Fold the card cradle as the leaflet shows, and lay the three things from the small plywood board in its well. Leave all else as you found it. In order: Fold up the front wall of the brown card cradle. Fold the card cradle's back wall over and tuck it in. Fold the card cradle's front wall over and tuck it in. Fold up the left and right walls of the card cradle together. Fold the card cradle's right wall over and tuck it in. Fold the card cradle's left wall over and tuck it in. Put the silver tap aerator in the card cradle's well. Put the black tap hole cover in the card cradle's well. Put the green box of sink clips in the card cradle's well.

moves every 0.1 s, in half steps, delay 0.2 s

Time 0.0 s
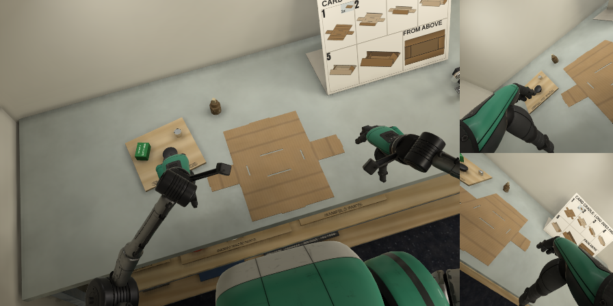C560 R569731373500600501469499595096t515488623i521606624m504606625r487607622l472604602e631666285 L454723357501600500531500405096t515512623i521394624m504394625r487393622l472396602e412729290

hold
B501496501
B502487503
B505473507
B508460510
B510449512
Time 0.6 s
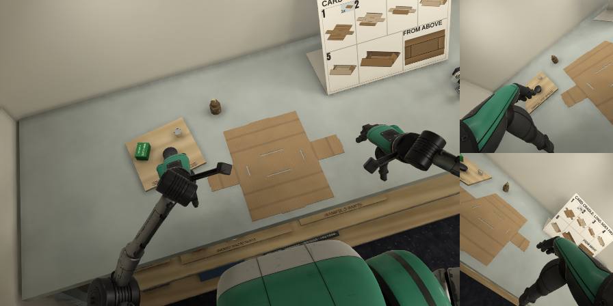C560 R573730376500600501467499595096t515488623i521606624m504606625r487607622l472604602e635666289 L458723359501600500532500405096t515512623i521394624m504394625r487393622l472396602e416729292

B511443513
B512440515
B512442515
B510446514
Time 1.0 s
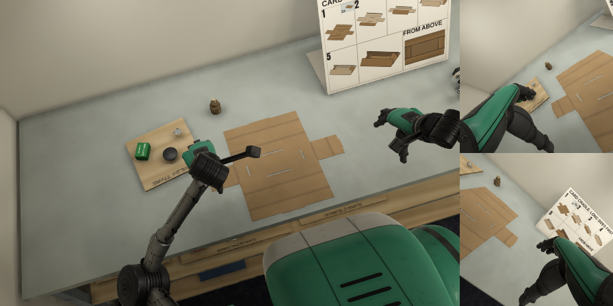C560 R588731389500600501464499593096t515488623i521606624m504606625r487607622l472604602e653666304 L473723368500600500535500406096t515512623i521394624m504394625r487393622l472396602e434729299

B508454511
B507464508
B504478505
hold
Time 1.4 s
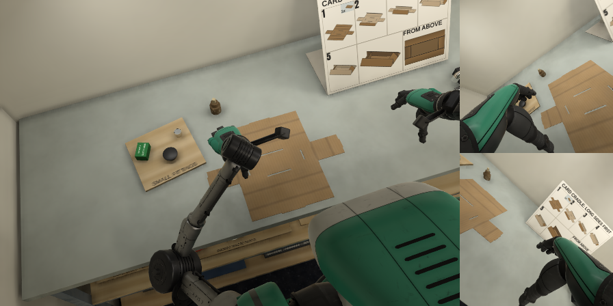C560 R601731401499600501461499592096t515488623i521606624m504606625r487607622l472604602e668666318 L488723377500600500539500408096t515512623i521394624m504394625r487393622l472396602e450729306

L491500495
hold
hold
hold
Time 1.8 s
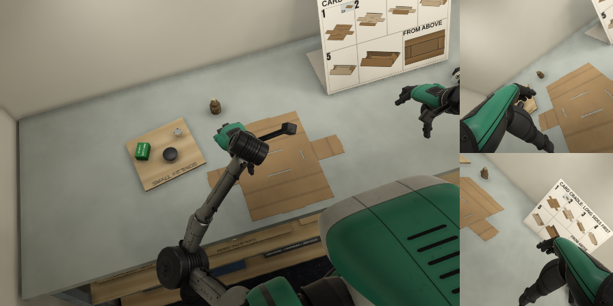C560 R600730401500600501461499592096t515488623i521606624m504606625r487607622l472604602e670666320 L487723376501600500539500408096t515512623i521394624m504394625r487393622l472396602e451729307

hold
hold
hold
hold
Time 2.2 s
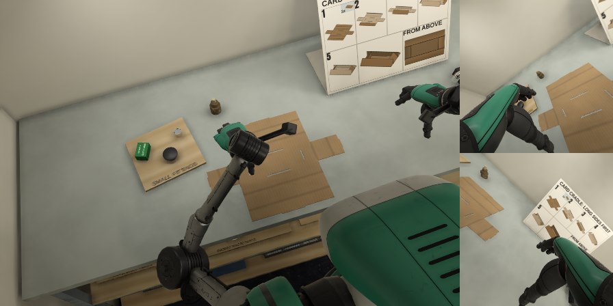C560 R601731402500600501461499592096t515488623i521606624m504606625r487607622l472604602e670666320 L488723377500600500539500408096t515512623i521394624m504394625r487393622l472396602e451729307

hold
hold
Ri499500500m500496500
Ri497500500m500476497r500484501l500495502
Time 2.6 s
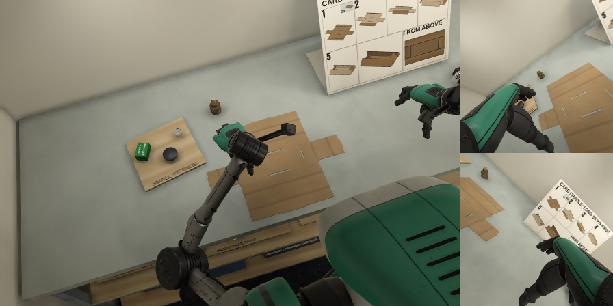C560 R601731402500600501461499592096t515488623i521606624m504606625r487607622l472604602e670666320 L487723377501600500539500408096t515512623i521394624m504394625r487393622l472396602e451729307

Ri496500500m501450480r500456492l502471507
Ri495500500m502446456r502438465l506442491
Rm502467457r503453448l507442463
Rm501488474r502479458l505468455
